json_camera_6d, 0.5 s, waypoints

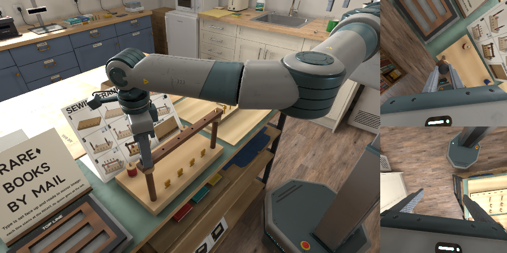R 736 -599 1148, 2 79 62, -85 34 -40, 128. L -121 86 629, 2 78 62, -37 -57 73, 32. Base. Camera 679, -2 -79 -62
{"right": {"position": [0.736, -0.599, 1.148], "rotation": [0.526, 0.516, -0.676, -0.850, 0.337, -0.405], "gripper": 0.128}, "left": {"position": [-0.121, 0.086, 0.629], "rotation": [-0.930, 0.239, -0.277, -0.366, -0.572, 0.734], "gripper": 0.032}, "base": [0.000, 0.000, 0.000]}

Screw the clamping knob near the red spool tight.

{"right": {"position": [0.737, -0.599, 1.148], "rotation": [0.527, 0.517, -0.675, -0.850, 0.337, -0.405], "gripper": 0.128}, "left": {"position": [-0.121, 0.086, 0.629], "rotation": [-0.955, 0.197, -0.222, -0.297, -0.588, 0.753], "gripper": 0.050}, "base": [0.000, 0.000, 0.000]}
